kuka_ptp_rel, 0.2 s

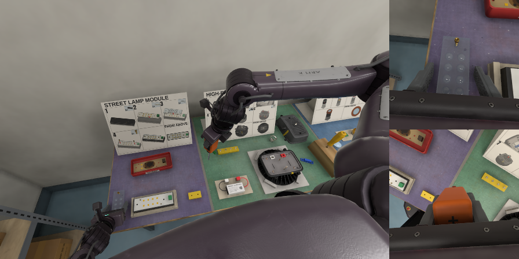R joints 97 63 -109 125 -67 -12 126, 418 -215 287, 20 9 -97, 39 -92 -1, 42. L joints -1 51 -61 92 17 -23 -127, 408 236 16, 66 -12 -74, -19 -98 -1, 68. Torso joints 937. Base. Head -22 53. Camera 124 -28 817, 56 -23 -80, -37 -93 0

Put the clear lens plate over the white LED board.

R: GRIP(31.6)
L: GRIP(45.2)
